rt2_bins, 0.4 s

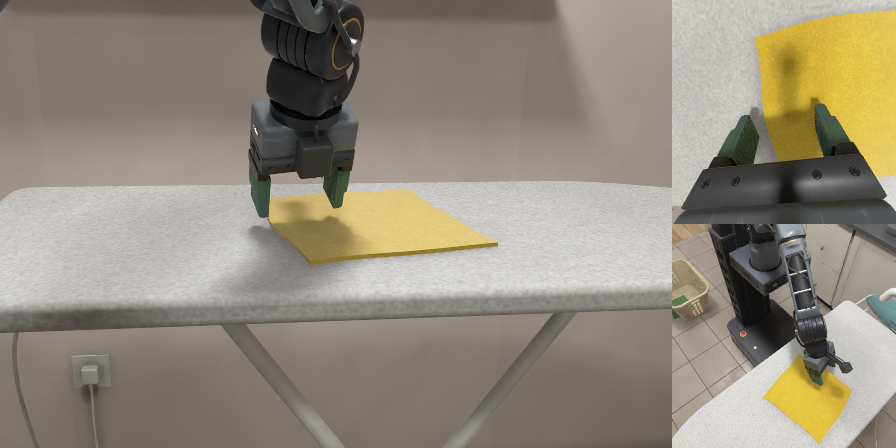R 638 -206 919, 41 4 -91, 21 -98 5, 70. Camera -102 -150 1123, 94 -12 -30, -12 -99 2

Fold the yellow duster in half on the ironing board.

0 128 128 125 127 128 127 65
